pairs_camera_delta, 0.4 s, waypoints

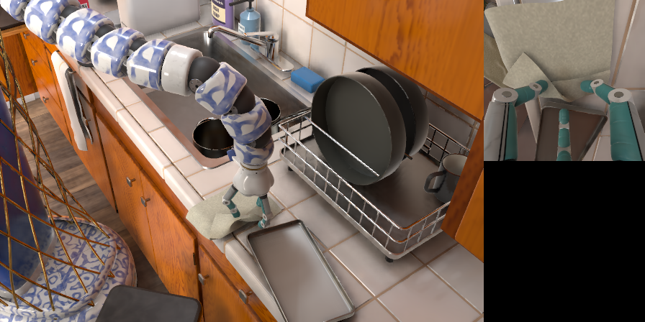R 26 121 1247, 0 74 67, 100 -4 3, 59, tips 0 -38 146, 32 19 147, -32 18 147. Camera 964, 0 -74 -67

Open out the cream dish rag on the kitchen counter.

position x=-3 y=-22 z=-14 rotation rx=+0.0 ry=-0.1 rz=+0.0 grip=+2 thumb thumb_x=+0 thumb_y=-1 thumb_z=+0 index index_x=+1 index_y=+1 index_z=+0 middle middle_x=-1 middle_y=+0 middle_z=+0
